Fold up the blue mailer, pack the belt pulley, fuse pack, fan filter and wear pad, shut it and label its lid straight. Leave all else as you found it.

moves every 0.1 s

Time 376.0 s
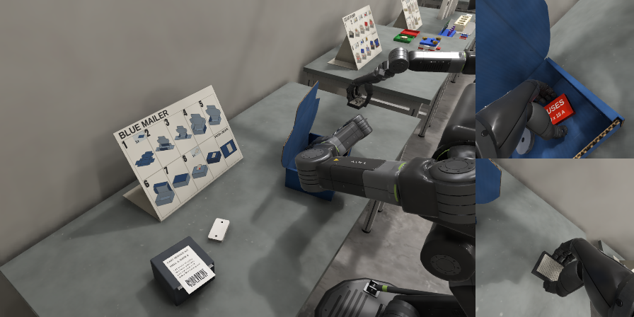C537 R624658560499600500427499568048t515514625i521578625m504578626r488578621l472574609e716602516 L579689498501600501577500436067t515494624i521412625m504412625r487412622l472412610e550636418

Ll500497499
hold
Lm500501500
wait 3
L500497499
L500489499
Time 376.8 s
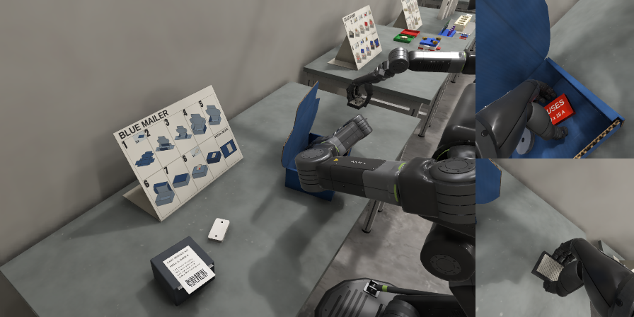C537 R624658560499600500427499568048t515514625i521578625m504578626r488578621l472574609e716602516 L579689498501600501577500436069t515495624i521411625m504411625r487411622l472409609e550636418

L500478498
L500468498
L501462497
L501459493e493475505
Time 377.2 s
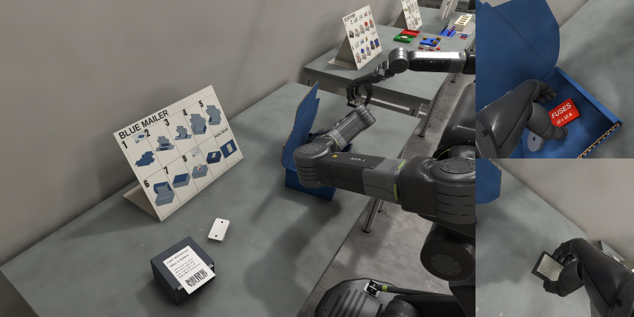C537 R624658560499600500427499568048t515514625i521578625m504578626r488578621l472574609e716602516 L579678498501600501577500436069t515495624i521411625m504411625r487411622l472409609e548632419

R499499498 L499460486499499500500e488468502
R496499493500499500500 L496465475499498500500e483467496
R492499488500498500500 L494472467499497499500e479471489
R487498482500497500500 L491483463e479481483
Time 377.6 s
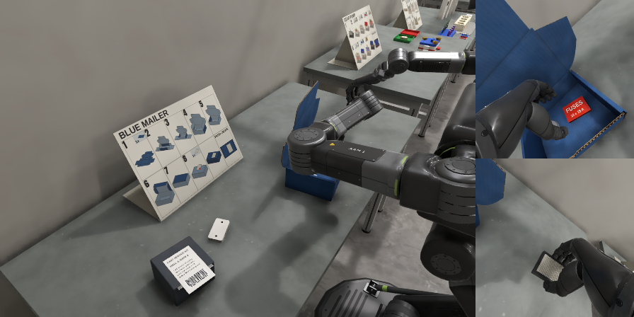C537 R622658558499600500426499567048t515514625i521578625m504578626r488578621l472574609e716602517 L578665490501600501578500438069t515495624i521411625m504411625r487411622l472409609e541620417

R484498478500497500500 L488493464499498499500e481493479
R482499476500496500500 L486498463499498500500e481500476
R482500476500496500500 L484499462e481502473
R482500476500496500500 L482499460500499500500e479495470
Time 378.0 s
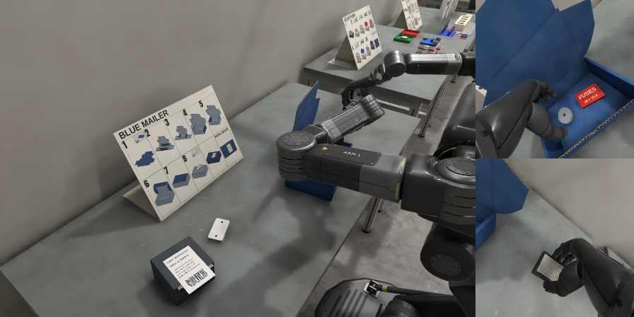C537 R616658549499600500423499563048t515514625i521578625m504578626r488578621l472574609e712604519 L572663475501600500580500440069t515495624i521411625m504411625r487411622l472409609e533618407

R483500476501496499500 L481499459500499500500e478486467
R482501475500496500500 L480499458500498500500e480486465
R483500476500497500500 L480498458e482492462
R483501475500497500500 L479499459499498500500e484497459
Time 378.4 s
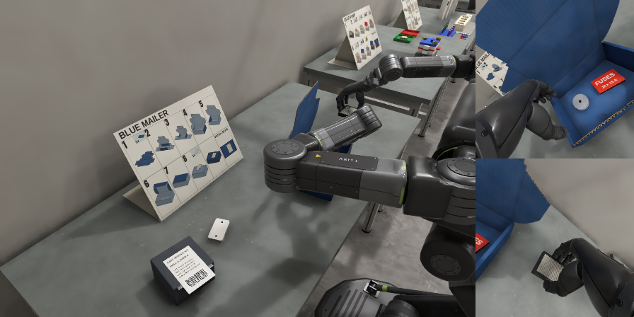C537 R608659540499600500419499559048t515514625i521578625m504578626r488578621l472574609e707606522 L564663459501600501581500441069t515495624i521411625m504411625r487411622l472409609e524614392

R483500476500496500500 L478499460e486497457
R483500476500496500500 L477499462499499500500e489497455
R483501475500497500500 L477500464500498500500e491497453
R483500475500497500500 L475500467500497500500e494496454
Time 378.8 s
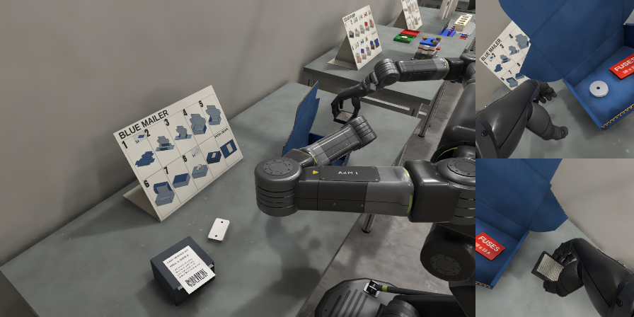C537 R601659530499600501417499555048t515514625i521578625m504578626r488578621l472574609e701609525 L555662444501600501582500443069t515495624i521411625m504411625r487411622l472409609e519613374

R483501474500497500500 L474500470500496500500
R483501474500497500500 L470501473499495500500
R483500474500497500500 L466501476500495500500
R483501474 L461502479500495500500
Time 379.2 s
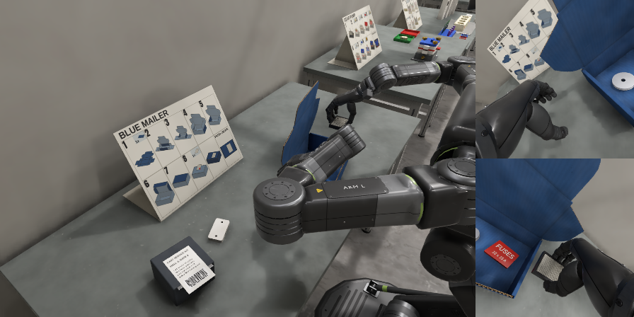C537 R595660520499600500414499552048t515514625i521578625m504578626r488578621l472574609e693613528 L543663433501600500586499448069t515495624i521411625m504411625r487411622l472409609e518612356

R483501474500498500500 L459503481500495500500
R483502475500497500500 L457504484500494500500
R484502476500497500500 L456505486500494500500
R485504477500497500500m499495498 L455505488500494500500
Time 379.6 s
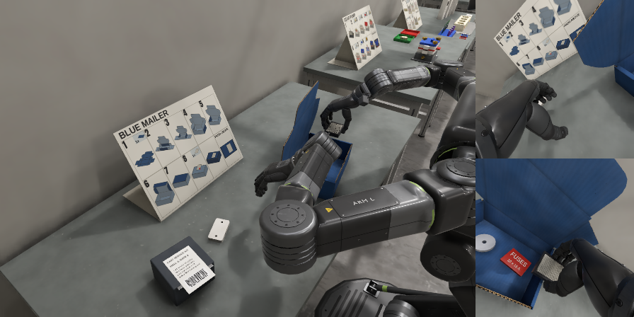C537 R588661511499600500413499549048t515514625i521578625m504578626r488578621l472574609e683617530 L526665427501600500589499455069t515495624i521411625m504411625r487411622l472409609e520611341

R485505478500498500500 L455505489500495500500
R484508479 L456505490500495501500
R483512478e470511500 L456506490500495501500
R483517479 L459507490501494500500
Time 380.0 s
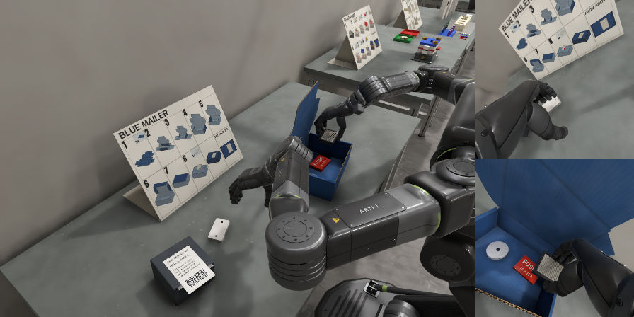C537 R581665502500600500412500547048t515514625i521578625m503578625r488578621l472574609e672621530 L508667423501600500592499461069t515495624i521411625m504411625r487411622l472409609e522611335

R485519483 L462509490501494500500
R491522488 L464513489500494501500
R496523494 L466518489500495501500
R499526497 L471525491500495501500e500505501
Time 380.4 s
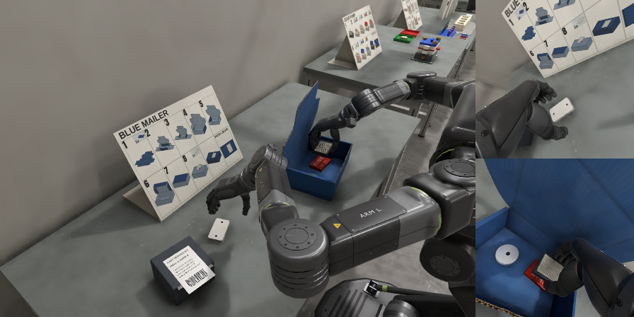C537 R577672497500600500412500547048t515514625i521578625m503578625r488578621l472574609e665627529 L494672419501600500595499468069t515495624i521411625m504411625r487411622l472409609e523613333

R500526499 L479529493500496500500
R501523499 L488527497
R501516500 L495521499
R501508500 L499511500
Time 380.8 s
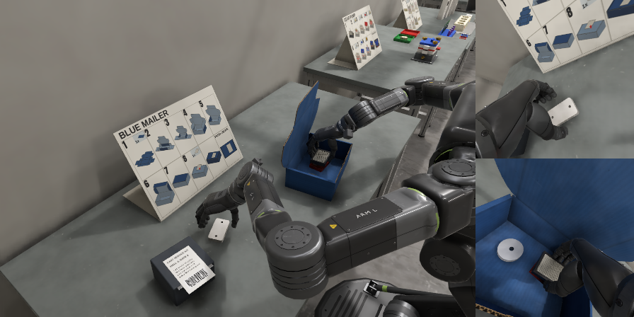C537 R576683497500600500412499547048t515514625i521578625m503578625r488578621l472574609e666631527 L486684417502600500596498472069t515495624i521411625m504411625r487411622l472409609e523616334

hold
hold
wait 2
R501499500 L502499500
Rt500521496
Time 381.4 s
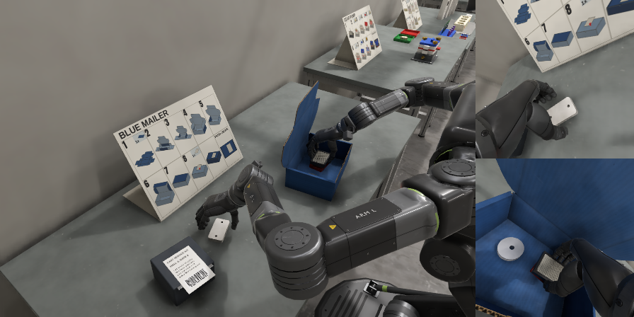C537 R576684497500600500412499547048t515514625i521578625m503578625r488578621l472574609e666632527 L486685417502600500596499472069t515495624i521411625m504411625r487411622l472409609e523616335

L502499501
R502499500
hold
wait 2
R501500500
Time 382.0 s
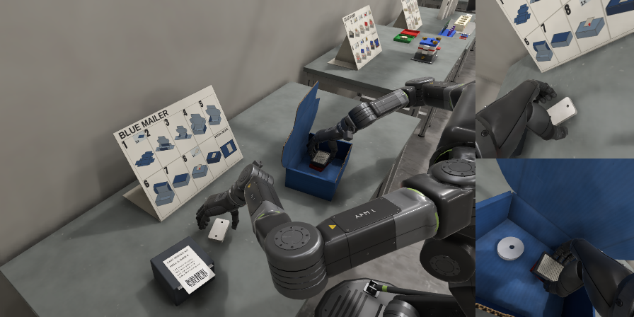C537 R576684497499600500412499547048t515514624i521577625m503578625r488578621l472574609e666632527 L487685418502600500596499472069t515495624i521411625m504411625r487411622l472409609e523616335

R501502500
R501504500
R501504500
R501504500
